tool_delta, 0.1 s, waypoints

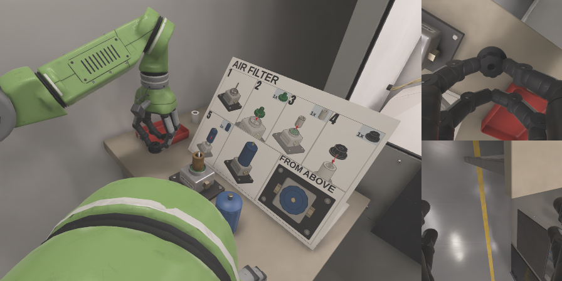R 47 340 91, 27 94 21, 73 -34 59, 126, tips 18 -74 147, 18 74 147, -18 74 147, -18 -74 147. L -105 364 500, 0 100 -1, -95 0 31, 19, tips 19 17 146, 18 -18 147, -18 -5 142, -18 6 142. Base. Camera 1338, 5 58 81, 100 -8 0

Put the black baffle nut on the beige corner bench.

R499501501t500500500i500500500m500500500r500500500 L500501550499500545486t500483494i500526488m500513493r500487493 B500500500
